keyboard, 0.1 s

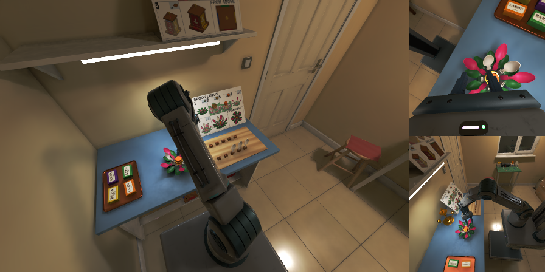R -127 685 504, -25 89 -39, -85 -1 53, 45. Base. Camera 1627, 0 72 69, 100 0 0

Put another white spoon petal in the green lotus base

> d15 w4 k1 e8 j1
